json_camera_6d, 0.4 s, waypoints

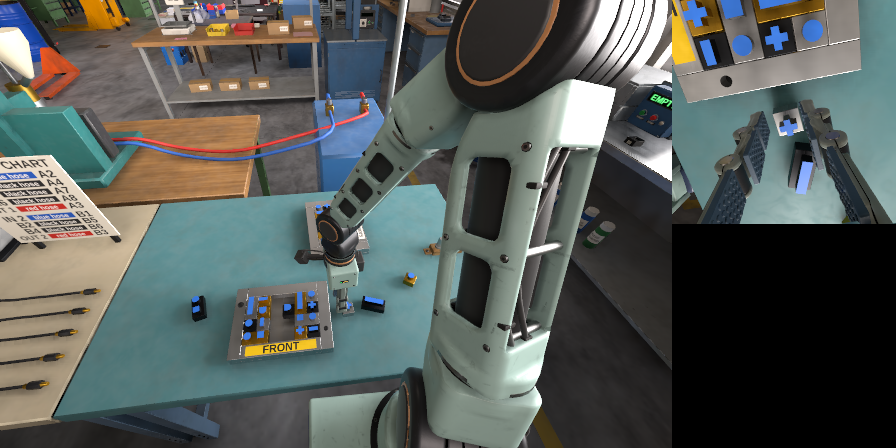R 9 190 683, 0 70 71, -18 -70 69, 34. Base. Camera 703, 0 -69 -72
{"arm": {"position": [0.009, 0.190, 0.683], "rotation": [-0.983, 0.134, -0.125, -0.183, -0.701, 0.689], "gripper": 0.034}, "base": [0.000, 0.000, 0.000]}

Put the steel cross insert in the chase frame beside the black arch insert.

{"arm": {"position": [0.031, 0.206, 0.703], "rotation": [-0.982, 0.140, -0.131, -0.191, -0.700, 0.688], "gripper": 0.034}, "base": [0.000, 0.000, 0.000]}
